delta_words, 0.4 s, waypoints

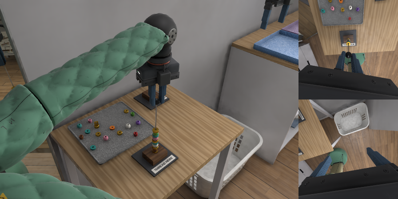R 481 349 972, 0 100 0, 80 0 60, 110. L 27 452 605, 0 100 -1, 91 0 42, 19. Base. Camera 712, 1 60 80, 100 -1 0

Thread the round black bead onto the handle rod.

R right 0 L left 1 down 2 close 3 B500500500
